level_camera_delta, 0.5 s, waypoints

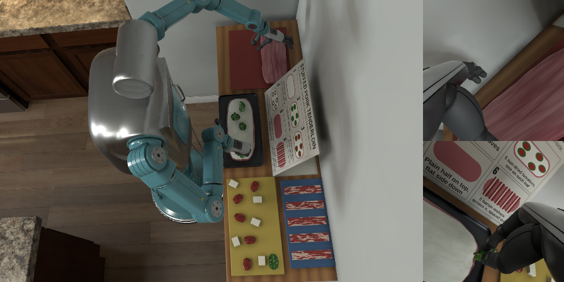R -3 1425 529, 0 100 -1, 98 -1 -17, 0, tips 13 36 124, 22 46 124, 7 45 63. L 173 1435 1070, 0 100 0, -100 0 -1, 96, tips 15 32 111, 21 -125 112, 4 -125 113. Base. Camera 2367, -9 92 38, 100 9 0

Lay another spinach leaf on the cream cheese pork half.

R478522591500474500501t503510496i498491496m500499501 L500500500t499501499m500500500 B500500500
